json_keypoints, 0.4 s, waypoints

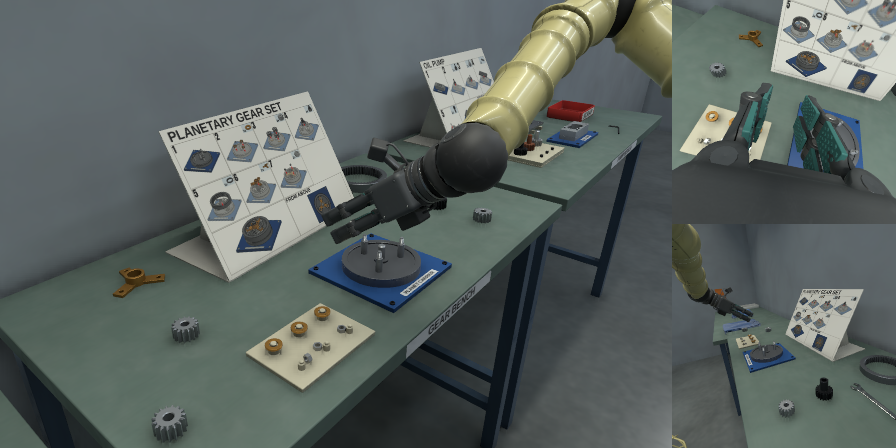R 707 38 178, 80 2 -60, -1 -100 -5, 40. Base. Camera 292 634 530, 53 -72 -44, -81 -59 0
{"arm": {"points": [610.9, 35.6, 249.4, 707.6, 67.8, 179.3, 706.9, 8.0, 176.5]}, "base": [0.0, 0.0, 0.000]}

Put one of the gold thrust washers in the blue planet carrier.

{"arm": {"points": [662.2, 110.9, 200.3, 745.9, 103.7, 109.5, 719.1, 50.1, 108.8]}, "base": [0.3, 0.0, 0.000]}
